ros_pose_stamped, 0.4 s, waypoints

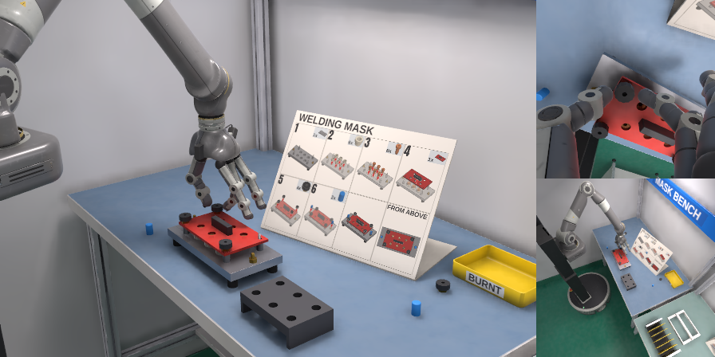R 495 -159 99, 1 0 -100, 16 -99 0, 32, tips 0 -29 175, 30 99 175, 0 27 177, -30 99 174. Base. Camera -533 -1125 685, 73 58 -36, 61 -79 -3
pose: {position: {x: 0.4947, y: -0.1588, z: 0.0989}, orientation: {x: 0.997, y: 0.080, z: 0.003, w: 0.001}}
gripper: {position: 0.0321}
thumb: {thumb_x: 0.0000, thumb_y: -0.0288, thumb_z: 0.1754}
index: {index_x: 0.0303, index_y: 0.0992, index_z: 0.1745}
middle: {middle_x: 0.0000, middle_y: 0.0266, middle_z: 0.1773}
ring: {ring_x: -0.0303, ring_y: 0.0994, ring_z: 0.1744}
base: {forward: 0.0000, left: 0.0000, turn_left: 0.000}

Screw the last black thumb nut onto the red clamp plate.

pose: {position: {x: 0.4945, y: -0.1585, z: 0.1066}, orientation: {x: 0.997, y: 0.080, z: 0.002, w: 0.001}}
gripper: {position: 0.0430}
thumb: {thumb_x: 0.0000, thumb_y: -0.0349, thumb_z: 0.1759}
index: {index_x: 0.0303, index_y: 0.1234, index_z: 0.1575}
middle: {middle_x: 0.0000, middle_y: 0.0313, middle_z: 0.1775}
ring: {ring_x: -0.0303, ring_y: 0.1226, ring_z: 0.1583}
base: {forward: -0.0001, left: 0.0000, turn_left: 0.001}
